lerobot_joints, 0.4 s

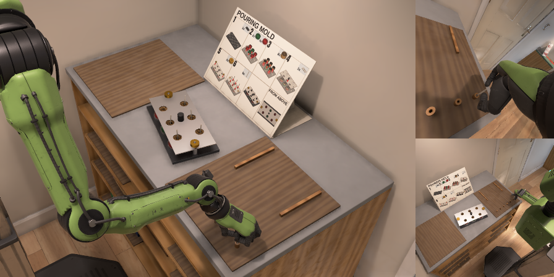R joints -5 30 85 -56 55, 430 -428 55, 0 0 -100, 70 -72 0, 10, tips 17 29 106, 18 64 108, 6 43 74, -10 41 66. Torso joints 936. Base. Camera -60 -965 1120, 42 59 -69, 82 -57 1
{"j1.pos": -5.3, "j2.pos": 29.5, "j3.pos": 85.1, "j4.pos": -55.9, "j5.pos": 54.8, "grip.pos": 10, "thumb_x.pos": 17.4, "thumb_y.pos": 29.3, "thumb_z.pos": 106.2, "index_x.pos": 17.7, "index_y.pos": 64.5, "index_z.pos": 107.9, "middle_x.pos": 6.2, "middle_y.pos": 43.1, "middle_z.pos": 73.7, "ring_x.pos": -9.9, "ring_y.pos": 40.6, "ring_z.pos": 65.7, "t1.pos": 936.5, "forward.pos": 0.0, "left.pos": 0.0, "turn_left.pos": 0.0}

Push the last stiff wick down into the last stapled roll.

{"j1.pos": -5.5, "j2.pos": 29.3, "j3.pos": 85.4, "j4.pos": -55.2, "j5.pos": 54.1, "grip.pos": 6, "thumb_x.pos": 17.4, "thumb_y.pos": 33.3, "thumb_z.pos": 106.2, "index_x.pos": 17.7, "index_y.pos": 60.5, "index_z.pos": 107.9, "middle_x.pos": 6.1, "middle_y.pos": 43.1, "middle_z.pos": 73.8, "ring_x.pos": -9.9, "ring_y.pos": 40.6, "ring_z.pos": 65.8, "t1.pos": 936.5, "forward.pos": 0.0, "left.pos": 0.0, "turn_left.pos": 0.0}
